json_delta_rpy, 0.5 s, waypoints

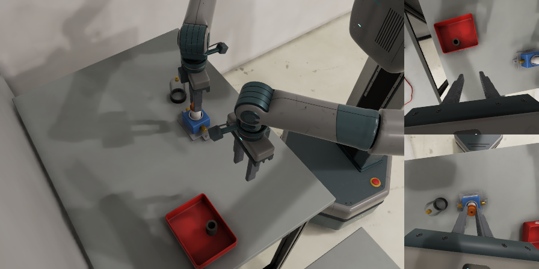R 711 -79 111, 0 1 -100, 14 99 1, 24. L 711 213 179, -1 0 -100, 3 -100 0, 48. Camera 1019 607 1041, -24 -51 -82, -90 44 0

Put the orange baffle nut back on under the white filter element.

{"right": {"position": {"x": 3.2, "y": -1.6, "z": 3.8}, "rotation": {"roll": -0.5, "pitch": -0.2, "yaw": -73.2}, "grip": 0.11}, "left": {"position": {"x": -0.1, "y": -0.2, "z": 0.1}, "rotation": {"roll": 0.1, "pitch": -0.3, "yaw": 0.1}}}
